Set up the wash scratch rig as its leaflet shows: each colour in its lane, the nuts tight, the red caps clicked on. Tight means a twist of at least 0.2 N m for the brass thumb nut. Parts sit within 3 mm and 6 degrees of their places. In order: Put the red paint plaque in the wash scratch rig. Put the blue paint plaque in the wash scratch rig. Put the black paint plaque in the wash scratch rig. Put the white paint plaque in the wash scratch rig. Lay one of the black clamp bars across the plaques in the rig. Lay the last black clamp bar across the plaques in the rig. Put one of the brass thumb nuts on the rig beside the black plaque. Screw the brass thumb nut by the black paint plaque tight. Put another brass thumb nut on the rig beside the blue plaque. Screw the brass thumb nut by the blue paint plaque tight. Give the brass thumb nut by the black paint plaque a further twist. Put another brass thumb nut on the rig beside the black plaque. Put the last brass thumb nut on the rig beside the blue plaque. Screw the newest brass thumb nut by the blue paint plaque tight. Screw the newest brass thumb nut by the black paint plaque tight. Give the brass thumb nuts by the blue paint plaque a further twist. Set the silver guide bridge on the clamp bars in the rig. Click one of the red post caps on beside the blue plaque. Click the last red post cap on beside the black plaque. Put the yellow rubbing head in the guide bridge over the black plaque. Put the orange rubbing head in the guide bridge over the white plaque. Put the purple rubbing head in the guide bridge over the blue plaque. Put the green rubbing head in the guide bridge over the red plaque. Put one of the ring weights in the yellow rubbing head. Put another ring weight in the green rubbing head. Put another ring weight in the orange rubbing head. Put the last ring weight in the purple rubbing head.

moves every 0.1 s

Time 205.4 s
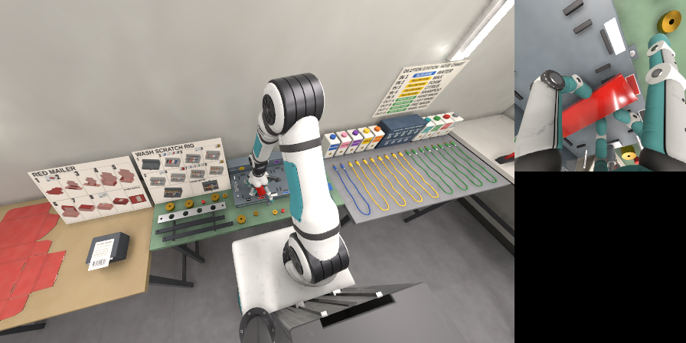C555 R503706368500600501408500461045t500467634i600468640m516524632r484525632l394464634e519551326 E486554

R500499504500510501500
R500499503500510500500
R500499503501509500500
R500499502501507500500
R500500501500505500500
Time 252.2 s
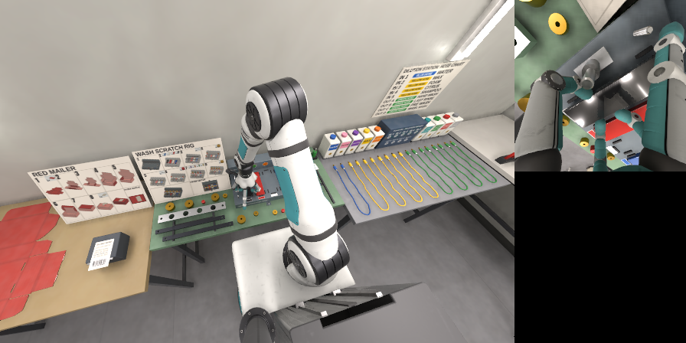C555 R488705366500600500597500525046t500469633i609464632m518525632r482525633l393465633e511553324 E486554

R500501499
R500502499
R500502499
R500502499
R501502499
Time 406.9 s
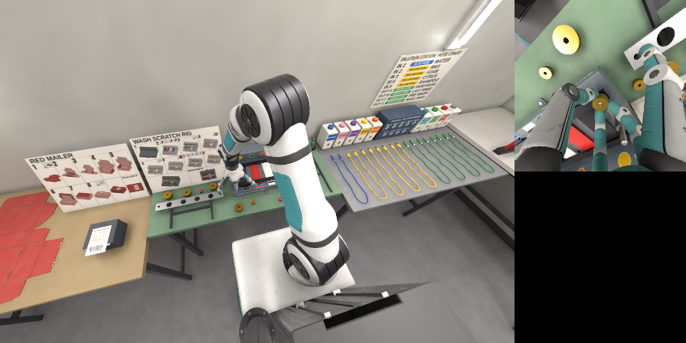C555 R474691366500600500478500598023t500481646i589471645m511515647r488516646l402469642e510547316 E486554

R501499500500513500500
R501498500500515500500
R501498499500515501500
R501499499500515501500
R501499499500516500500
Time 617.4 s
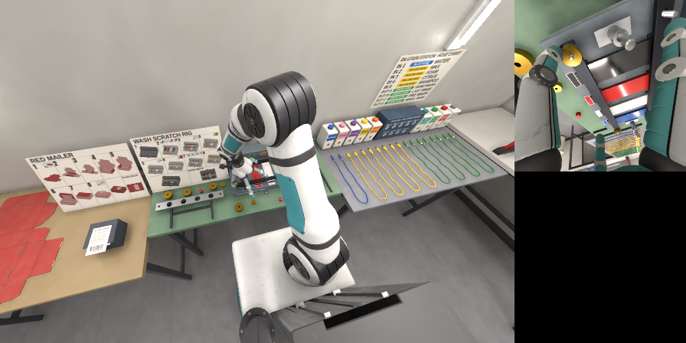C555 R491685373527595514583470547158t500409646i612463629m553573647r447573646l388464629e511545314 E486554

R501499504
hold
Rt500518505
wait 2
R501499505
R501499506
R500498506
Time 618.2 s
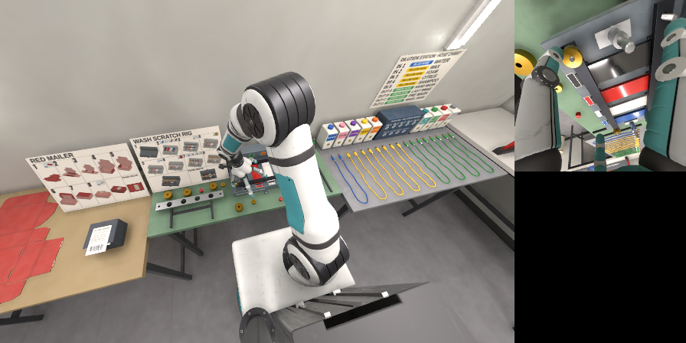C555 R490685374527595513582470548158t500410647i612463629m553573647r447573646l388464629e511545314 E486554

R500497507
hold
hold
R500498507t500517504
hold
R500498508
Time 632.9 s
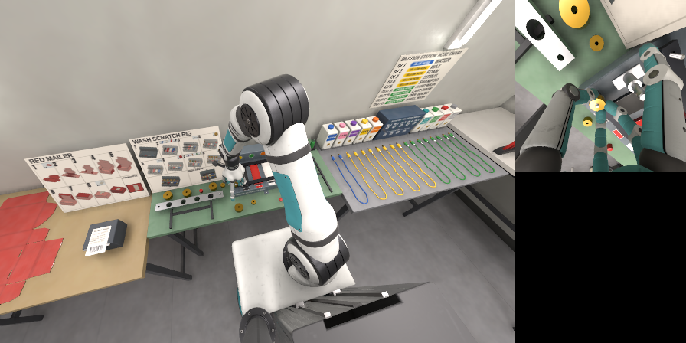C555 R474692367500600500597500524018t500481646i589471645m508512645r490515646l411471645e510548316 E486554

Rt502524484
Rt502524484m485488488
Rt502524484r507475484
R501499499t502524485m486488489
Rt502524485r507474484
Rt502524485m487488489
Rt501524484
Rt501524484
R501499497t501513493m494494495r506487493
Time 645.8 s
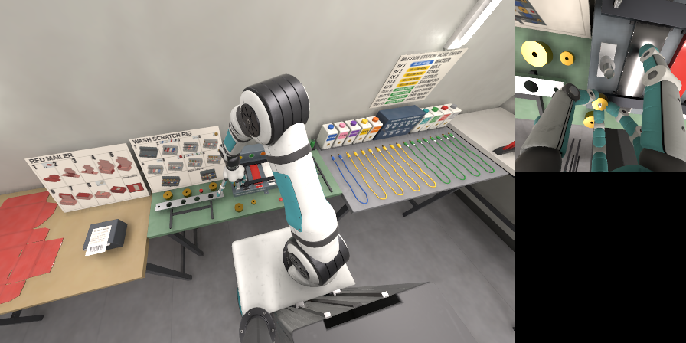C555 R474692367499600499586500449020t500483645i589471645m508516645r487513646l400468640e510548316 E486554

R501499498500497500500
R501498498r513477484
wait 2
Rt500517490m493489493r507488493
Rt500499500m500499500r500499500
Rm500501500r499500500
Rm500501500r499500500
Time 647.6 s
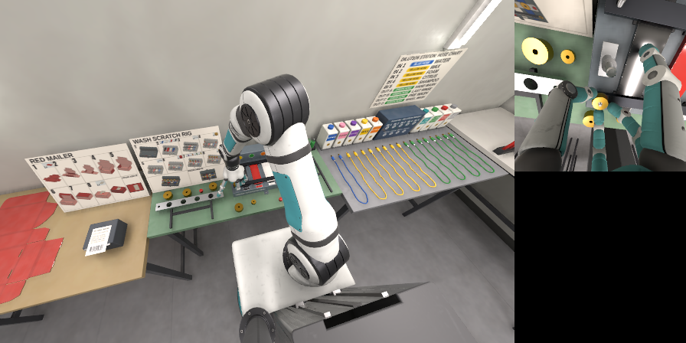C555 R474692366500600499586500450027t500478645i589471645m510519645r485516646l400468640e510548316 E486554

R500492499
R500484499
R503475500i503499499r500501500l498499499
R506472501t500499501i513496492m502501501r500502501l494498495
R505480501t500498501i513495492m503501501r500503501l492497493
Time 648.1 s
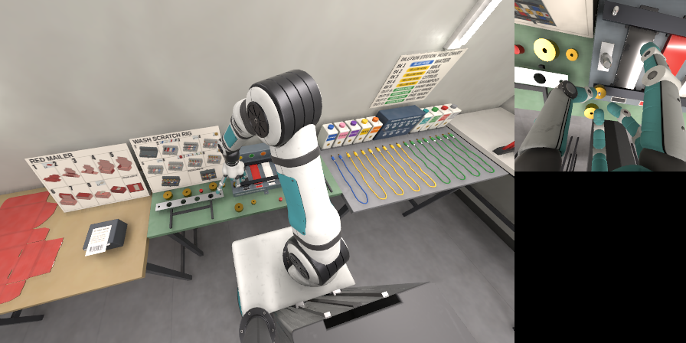C555 R474682367499600499586500450027t500478645i593470644m510518645r485517646l400467640e513543312 E486554

Ri513495492l493498495
Ri512496491m502501501
Ri510497492r500501500l490497491
R503498500500498500500i507498494m501500501l493498493
R513496502501493500500
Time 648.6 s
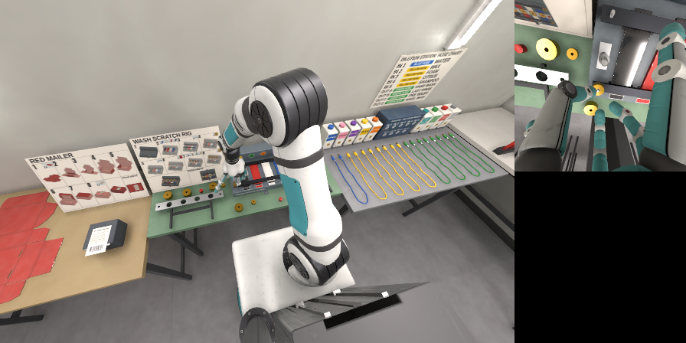C555 R475681367500600499587500451031t500477646i610464631m513520646r485519647l390464632e514543311 E486554

R523495504501488500500i502499498m501500500l497499497
R529497506500485500500
R531499507500485500500
R532499507500485500500i501500499
R533498505500484500500
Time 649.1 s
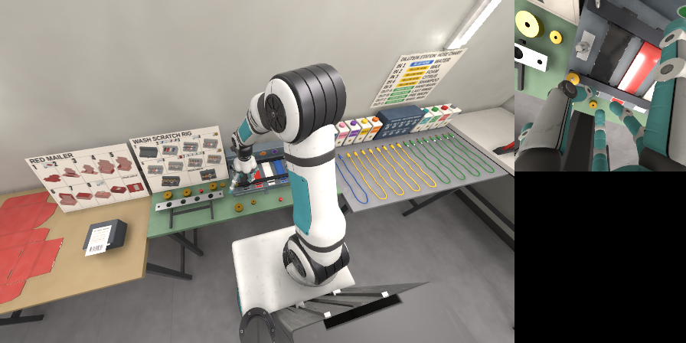C555 R489680371500600499597500475032t500477646i612463630m514519646r485519647l387463629e521541311 E486554

R533499505500484500500
R533499506500485500500
R533499507500485499500
R533498507501485499500
R532498507501485500500
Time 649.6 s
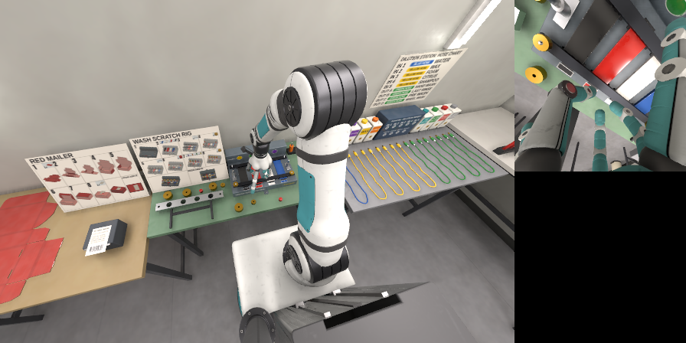C555 R507679374500600500600500504032t500477646i613463629m514520646r485519647l387463629e528540311 E486554

R533498507500485500500
R534499507500485500500
R534500506500485500500
R533500506500485499500
R533500507501484499500
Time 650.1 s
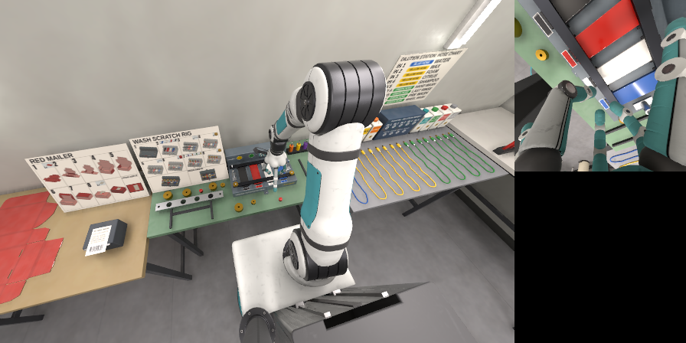C555 R524679379500600499595501532032t500477646i613463629m514520646r485519647l387463629e534540313 E486554

R534499507501484500500
R534499507500485500500
R533499507500485499500
R531499506500485499500
R527502505500486500500
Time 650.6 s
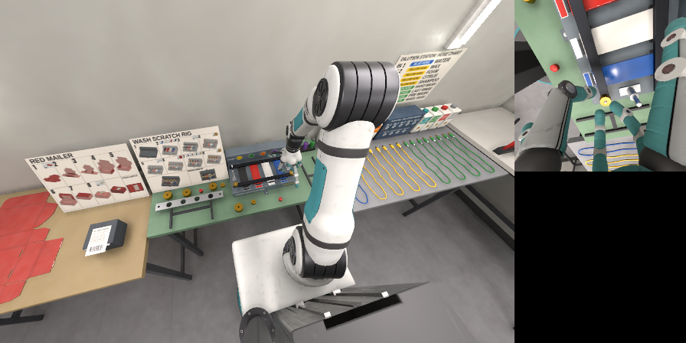C555 R542679383500600500581500559032t500477646i613463629m514520646r485519647l387463629e541541315 E486554

R523507504501487500500
R516516503501492499500
R508521501
R502520500500500500500
R500513499
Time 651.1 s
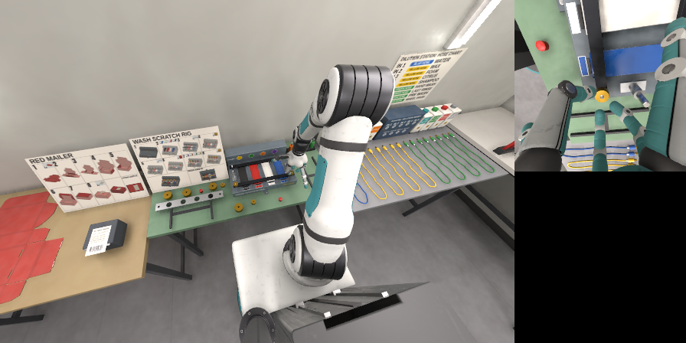C555 R549688385500600500573500568032t500477646i613463629m514520646r485519647l387463629e544545322 E486554

R500506499
hold
hold
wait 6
R500500500
R500502500
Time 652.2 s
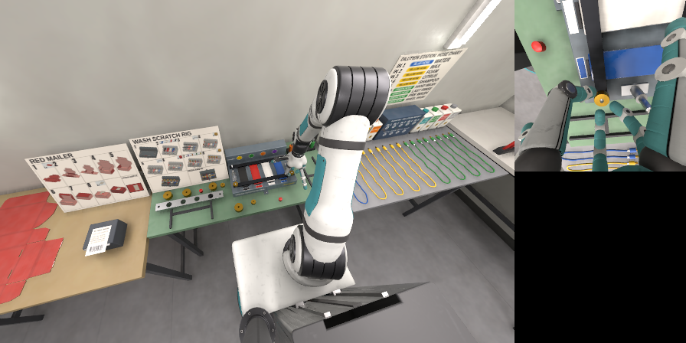C555 R548690385500600500573500568032t500477646i613463629m514520646r485519647l387463629e544546323 E486554

R500503500500499500500
R500504500
R500503501
R501502501
hold
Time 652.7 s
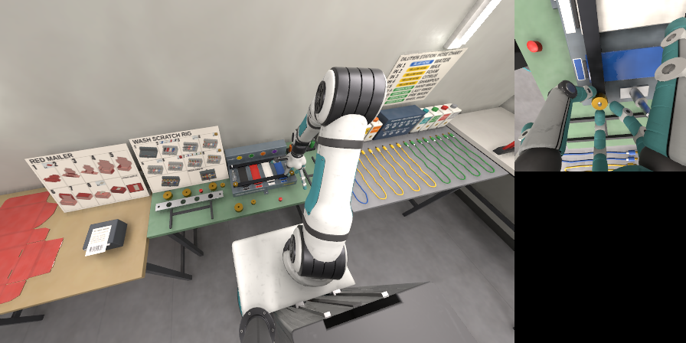C555 R548691386500600500573500569032t500477646i613463629m514520646r485519647l387463629e544547325 E486554

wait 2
Rr501500500
R500500499t500503500m498497500r503497500
Rt500504500m497496500r503496500
Rr503496500
Rt500504500m497496500r503496500
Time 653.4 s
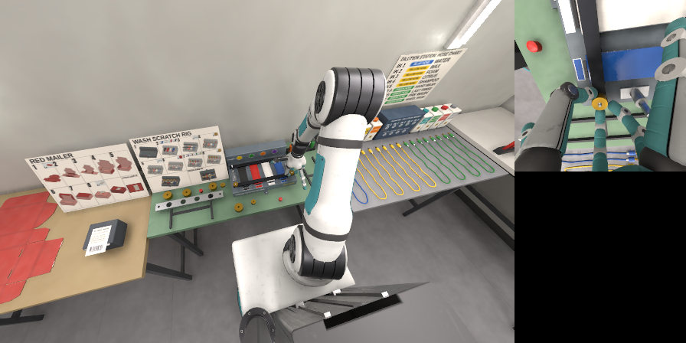C555 R548692385500600500573500569025t500479646i613463629m512517647r488516647l387463629e544547325 E486554

Rt500499500m497496500r500499500
Rt500501499m499499499r502498499
Rt500514492i497501503m493490493r508489492l503501503
Rt500526484i494502505m487482486r515481485l505501504
Rt500531478m484477481r517476480l506502505
Ri494502505r516477481l506502505
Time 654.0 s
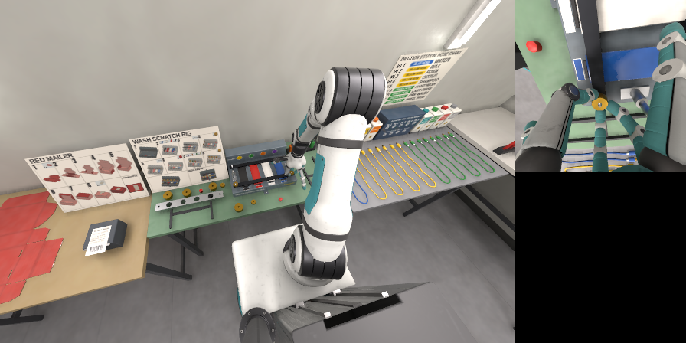C555 R548692385500600500573500569020t500482645i608465633m510514646r490515646l391465632e544547325 E486554

Rt500529479i494502505l506502505
Ri494502505l506502505
R501499499500500500500i494502504r516476481l506502504
Ri494502504l506502504
Ri493502504l506502504
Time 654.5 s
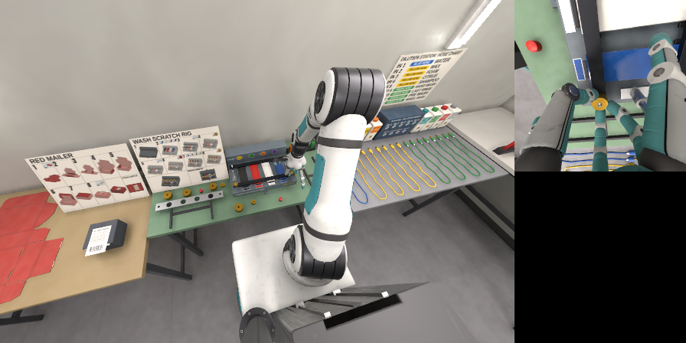C555 R548692385500600500572500569020t500482645i600468639m510514646r490515646l400467639e544547325 E486554

R501499499500501500500i493502504l507502504
R501498499500503500500i493502504l507502504
R500498500500504500500i494502503l507502504
R500499500500504500500
R500499499500504500500
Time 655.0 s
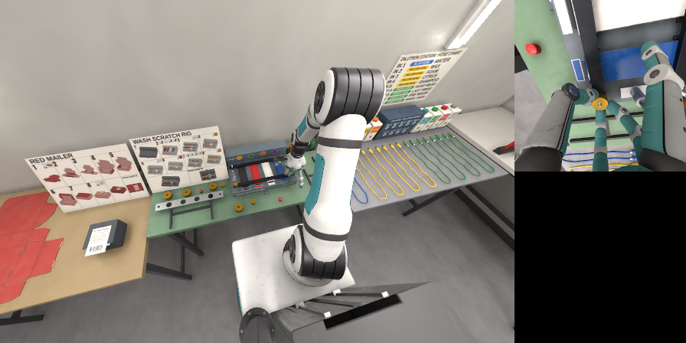C555 R548692385501600500575500566020t500482645i592470644m511514646r490515646l408470644e544547325 E486554

R500499499500504500500
hold
Ri499500501m483479482r513475481l501501500
hold
hold
R500499499500503501500
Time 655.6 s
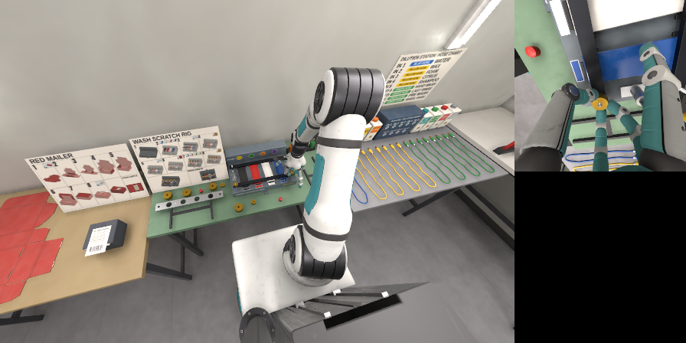C555 R548692385501600500578500563020t500482645i590471645m511514646r491516646l411471645e543547325 E486554

R500499499500506501500
R500499499500506501500
R500499499500506500500m482479481r512473481
hold
Rm480480481r510473481
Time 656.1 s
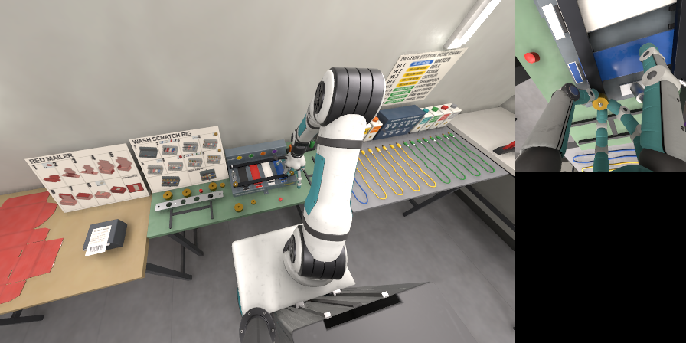C555 R548692385501600500583499556020t500482645i589471645m512513646r492516646l411471645e543547325 E486554

hold
hold
Rt500516491m489489492r506486492
Rt500499500m500499500r501500500
Rm501500500r500501500
Rt500499500m500500499r499501500
Rm500500499
Rt500499499m500501499r499500499
Rr499501499
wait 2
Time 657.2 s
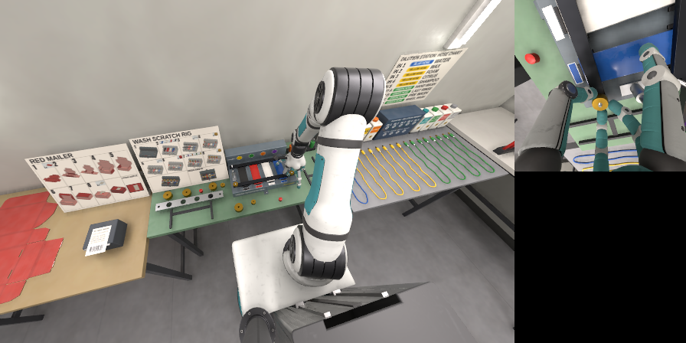C555 R548692385501600499583500556026t500479645i589471645m514515646r490519646l411471645e544547325 E486554

hold
hold
Rt500501500
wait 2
R501491499
R500483499
R497475497
R495473496500499500500t500499501i511497494m500502501r498500501l489496494
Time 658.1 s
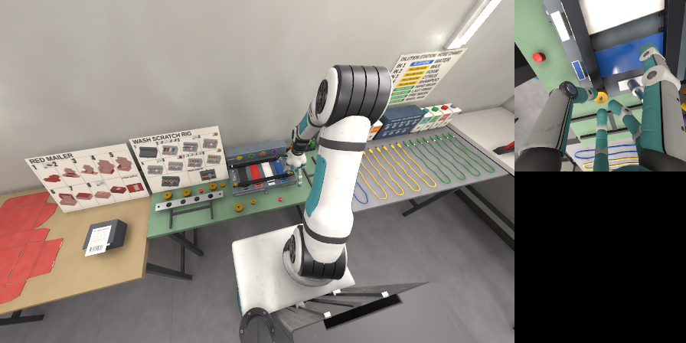C555 R548687385501600500583500556026t500480645i589471645m514516646r490519646l411471645e543544320 E486554

R496482497t500498501i513496492r497500501l484495491
R498493499i513496492m500503501r497500501l486495492
Rt500498501i512496491l488496491
Ri511496491l491497492
R500499498501499501500i509497493r499500500l492497493
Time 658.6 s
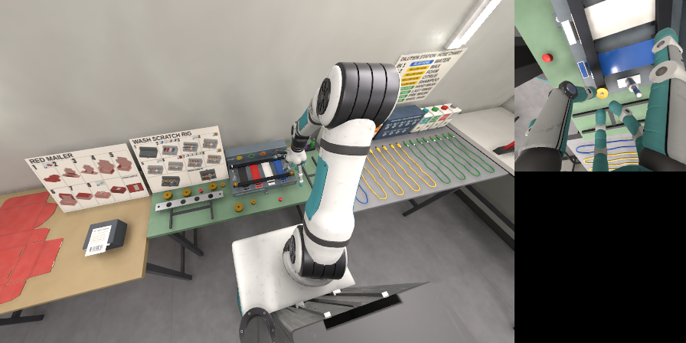C555 R546681384501600499583500556030t500477646i607465634m514518647r487519646l393465634e542542317 E486554

R496498496501493501500i506498495
R491496493501488500500
R487496490501485500500
R486498488501484500500
R486500488501484500500
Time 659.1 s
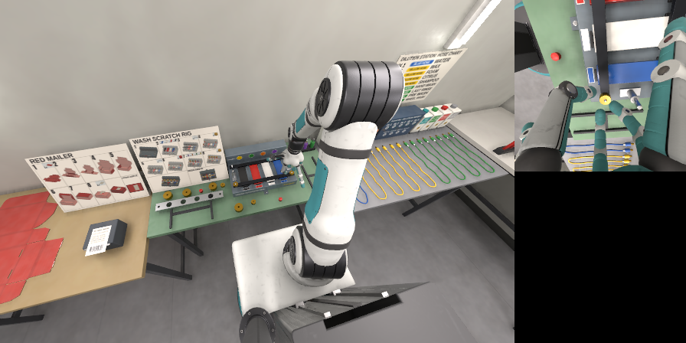C555 R541680381500600501568499573030t500477647i613463629m514519647r487519646l387463629e540540314 E486554

R486500489501485500500
R486501488501485500500
R486500487502484500500
R487500487501484501500
R486500488501485501500
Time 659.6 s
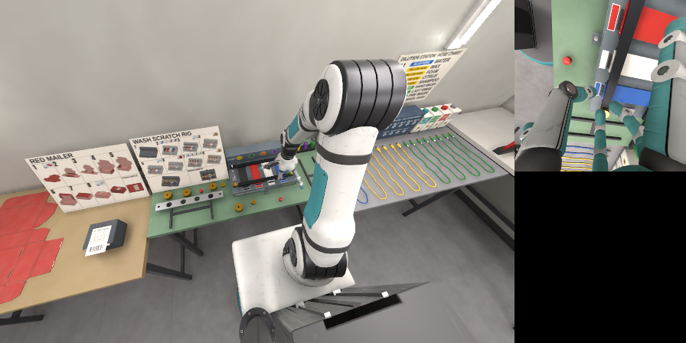C555 R534680375500600504546497588030t500477647i613463629m514519647r487519646l387463629e538538309 E486554

R485500488501485500500
R484500487501484500500
R484500488501484500500
R485500488501485501500
R485500489501485501500
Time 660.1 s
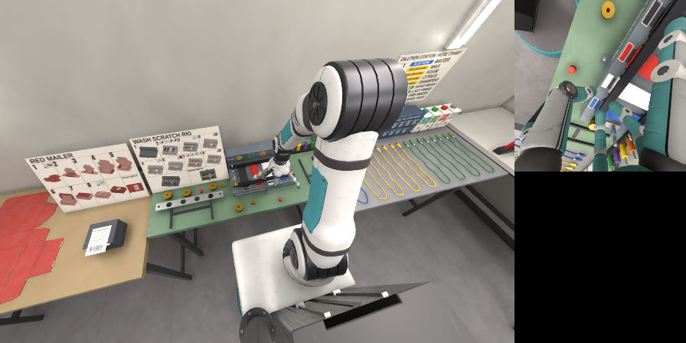C555 R525681368498600505516495599030t500477647i613463629m514519647r487519646l387463629e535536305 E486554

R485500488501485500500
R485499488501485500500
R485499488501484501500
R485500487501484501500
R485501486502485500500
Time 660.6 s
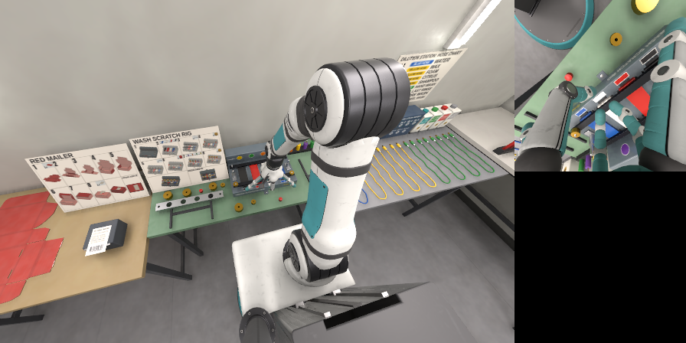C555 R516681362496600507486493599030t500477647i613463629m514519647r487519646l387463629e533535302 E486554

R485501486501485500500
R485500488501484501500
R486501488501484501500
R486502488501485500500
R482506486501488500500
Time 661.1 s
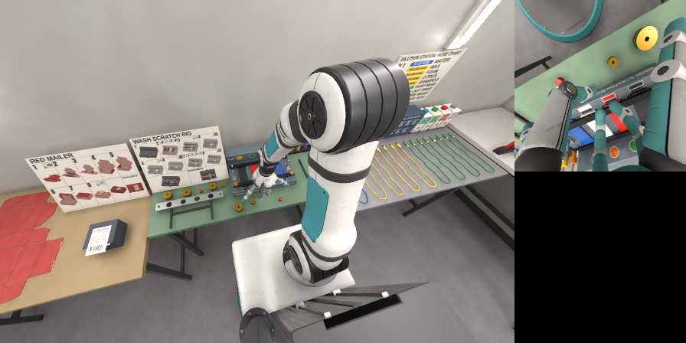C555 R507682356494600507458491591030t500477647i613463629m514519647r487519646l387463629e530534299 E486554

R479512485501491501500
R478523486500495501500
R480531490
R487532494
R496528497
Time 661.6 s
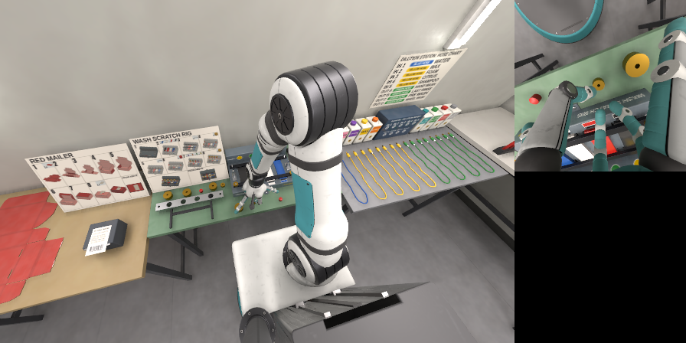C555 R497695349493600507451490587030t500477647i613463629m514519647r487519646l387463629e521540309 E486554

R501520498
R502512499
R501505499
hold
hold
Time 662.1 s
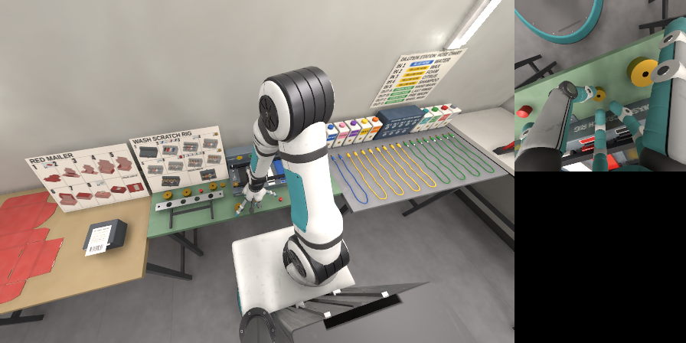C555 R497702349493599507451490587030t500477647i613463629m514519647r487519646l387463629e518543314 E486554

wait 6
R501500499
R502501499
R502502499
R502502500
R502502500
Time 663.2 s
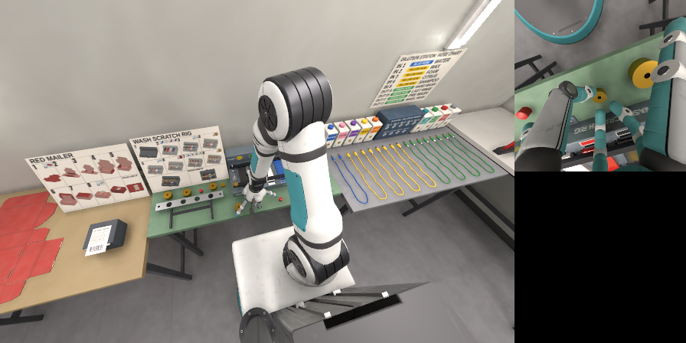C555 R497703349493599507451490587030t500477647i613463629m514519647r487519646l387463629e517544315 E486554

R502503499
R502503499
R501503499
R500504499
R501504499
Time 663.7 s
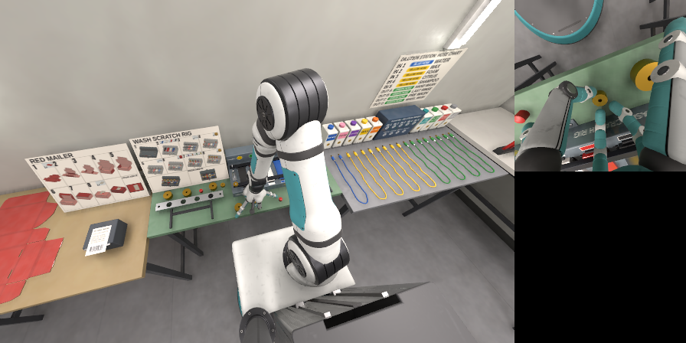C555 R497705349493599507451490587030t500477647i613463629m514519647r487519646l387463629e516545317 E486554

R501503499
R501502500
R501503500
R501503499
R501499500
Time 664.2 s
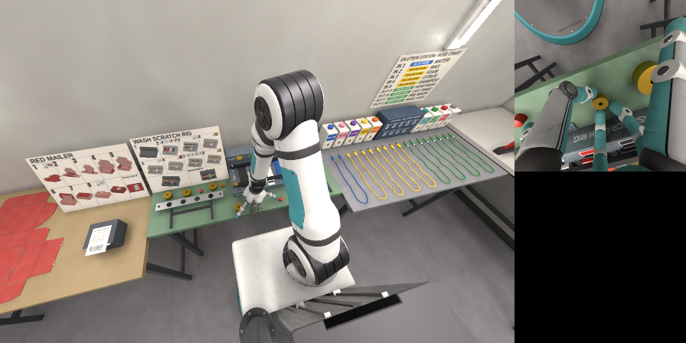C555 R497707349493599507451490587029t500478646i613463629m514519647r487519646l387463629e515547319 E486554

Rt500498501
Rt500498501
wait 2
R501499499
Rt500502500m498498500r501498500
R501501499t500504500m497496500r503496500
Rt500505500
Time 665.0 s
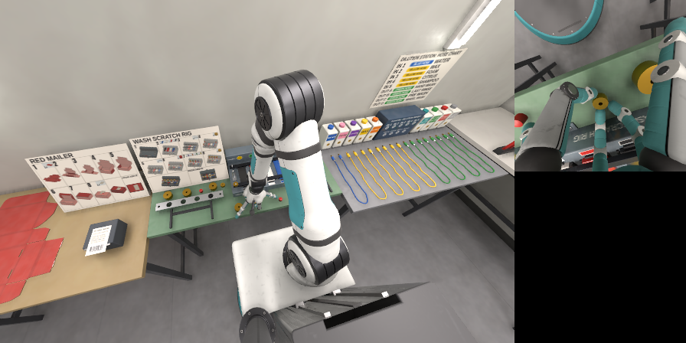C555 R497706349493599507451490587025t500480646i613463629m512517647r488517647l387463629e516546318 E486554

Rt500504501m497496500r503496500
Rt500501500m498498499r501498499
Rt500504497i498501502m496495496r503495496l503501503
Rt500508494i495502505m494492494r506492494l506502505
Rt500509495i493502506l506502505
